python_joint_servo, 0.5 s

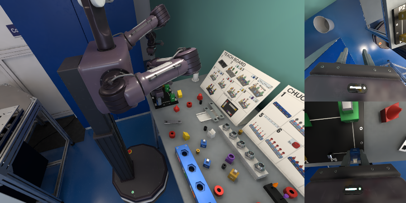R joints 97 -14 -111 103 -66 1 22, 269 115 34, 0 0 -100, 6 -100 0, 27. L joints 115 3 106 108 65 19 -48, 323 534 142, -1 0 -100, -43 -90 1, 46. Torso joints 787. Base. Camera 153 -627 707, 7 75 -66, 98 -19 -11
right.servo_j([1.690, -0.246, -1.945, 1.793, -1.151, 0.021, 0.392])
right.gripper.move(0.027)
left.servo_j([2.008, 0.050, 1.849, 1.893, 1.143, 0.327, -0.830])
left.gripper.move(0.046)
torso.move(0.787)
base.move(0.000, 0.000, 0.000)

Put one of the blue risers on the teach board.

right.servo_j([1.691, -0.240, -1.945, 1.804, -1.152, 0.017, 0.397])
right.gripper.move(0.046)
left.servo_j([2.009, 0.048, 1.848, 1.896, 1.143, 0.326, -0.831])
